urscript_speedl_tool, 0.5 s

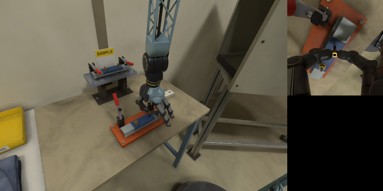R 60 493 490, 1 100 1, 89 -1 -45, 9, tips 0 -18 158, 30 110 168, 0 14 160, -30 109 168. Base. Camera 583, 3 62 79, 100 -5 0

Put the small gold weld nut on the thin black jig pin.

speedl(in_tool([-0.002, 0.001, 0.024, 0.01, 0.01, 0.00]), a=5)
rq_move(255)
set_thumb([0.000, 0.000, 0.000])
set_index([0.000, 0.000, 0.000])
set_middle([0.000, 0.000, 0.000])
set_ring([0.000, 0.000, 0.000])
set_base([0.000, 0.000, 0.000])
